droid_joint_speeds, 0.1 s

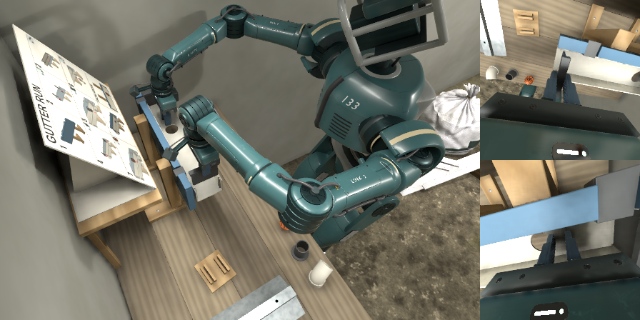R joints 93 38 -97 73 -88 81 20, 582 -245 198, 9 2 -100, 25 -97 0, 20. L joints 104 20 -91 81 -77 96 76, 497 62 306, 0 0 -100, 25 -97 0, 13. Torso joints 415. Base. Camera 533 585 1043, -15 -58 -80, -97 24 0

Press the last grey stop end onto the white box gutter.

[0.00, 0.00, 0.00, 0.00, 0.00, 0.00, 0.00, 0.82, 0.00, 0.00, 0.00, 0.00, 0.00, 0.00, 0.00, 1.00, 0.000, 0.000, 0.000, 0.00]
